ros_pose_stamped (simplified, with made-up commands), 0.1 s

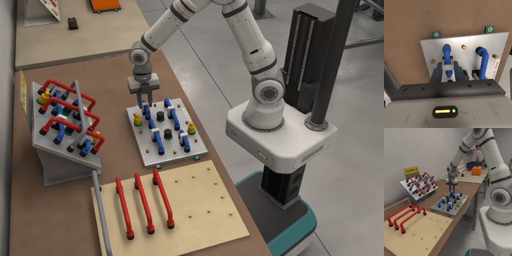R 402 -306 56, 0 0 -100, -94 35 0, 27. Base. Camera 1025 783 978, -47 -60 -64, -79 62 0
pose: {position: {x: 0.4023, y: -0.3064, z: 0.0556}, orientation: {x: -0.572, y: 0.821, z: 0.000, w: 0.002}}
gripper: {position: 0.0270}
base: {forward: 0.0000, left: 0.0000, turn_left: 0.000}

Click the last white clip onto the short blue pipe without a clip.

pose: {position: {x: 0.4024, y: -0.3064, z: 0.0594}, orientation: {x: -0.572, y: 0.821, z: 0.000, w: 0.001}}
gripper: {position: 0.0010}
base: {forward: -0.0001, left: 0.0000, turn_left: 0.000}
